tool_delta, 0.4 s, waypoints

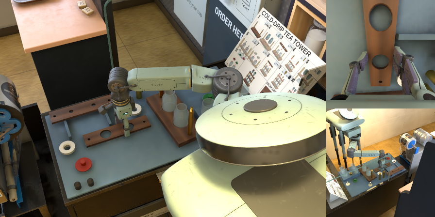R -150 1082 886, 0 100 0, -39 0 92, 57. Base. Camera 1111, 0 74 67, 100 0 0

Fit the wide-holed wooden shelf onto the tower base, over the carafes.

R469502389500500454492 B500500500
